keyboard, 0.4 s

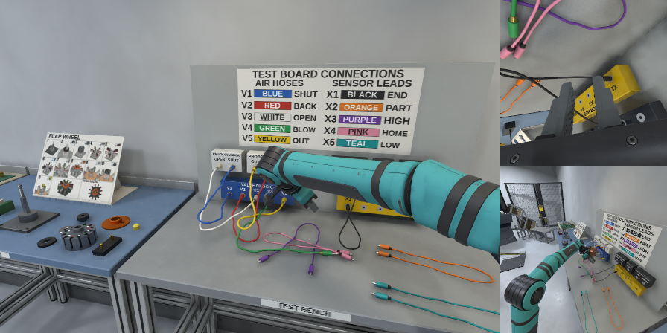R 184 418 835, 54 73 41, -46 -15 87, 22. Base. Camera 563, 0 33 95, 100 1 0

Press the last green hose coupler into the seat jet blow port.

> d10 f14 s21 k4 e14
